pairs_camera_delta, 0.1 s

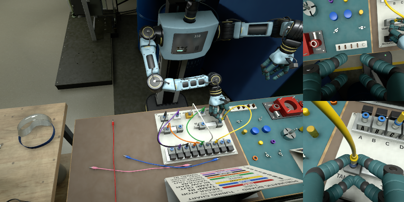R 377 91 990, 24 94 26, -91 31 -27, 5, tips 19 -10 131, 19 11 131, -19 5 128, -19 -5 128. L 565 -124 851, -3 67 74, -100 -1 -3, 18, tips 19 17 131, 19 -17 131, -19 -17 131, -19 17 131. Base. Camera 1786, 3 -57 -82

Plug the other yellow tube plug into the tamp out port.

R: position x=-1 y=+6 z=+7 rotation rx=+0.2 ry=-0.1 rz=+0.2 grip=-5 thumb thumb_x=+0 thumb_y=+25 thumb_z=-14 index index_x=+0 index_y=-36 index_z=-24 middle middle_x=+0 middle_y=-29 middle_z=-20 ring ring_x=+0 ring_y=+29 ring_z=-21 | L: position x=+0 y=+0 z=+0 grip=+1 thumb thumb_x=+0 thumb_y=-1 thumb_z=+0 index index_x=+0 index_y=+0 index_z=+0 middle middle_x=+0 middle_y=+0 middle_z=+0 ring ring_x=+0 ring_y=+0 ring_z=+0 | base forward=+0 left=+0 turn_left=+0.0
